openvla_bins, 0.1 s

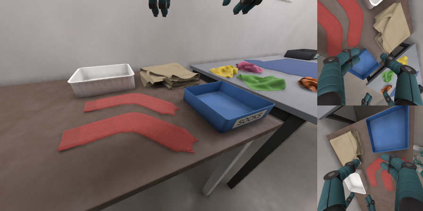R 185 -251 254, -2 58 82, 17 81 -56, 48, tips 0 -33 145, 12 32 147, -12 32 147. L 13 -261 273, 7 58 81, 30 -79 54, 48, tips 0 33 146, 12 -32 147, -12 -32 147. Base. Head 8 35. Camera 257, 0 -82 -57

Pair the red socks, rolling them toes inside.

121 136 133 125 123 123 96 128 128 128 128 127 128 128 128 128 116 135 134 125 133 133 94 128 128 128 128 128 128 128 128 128 128 128 128 128 128
